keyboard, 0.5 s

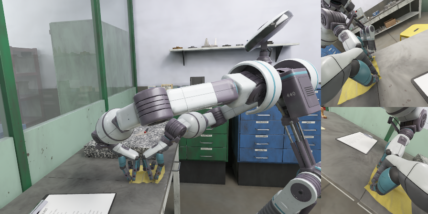R -58 533 1013, -2 98 -18, -100 -2 -1, 0, tips 21 43 153, 25 66 155, 9 55 88. L -159 536 1016, 9 99 -10, -100 9 1, 0, tips 23 -46 154, 26 -65 155, 9 -56 79. Camera 1401, -1 19 98, 100 4 0

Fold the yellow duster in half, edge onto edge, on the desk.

R> a1 z5 index 1 1 -1 middle 0 -2 3 L> f1
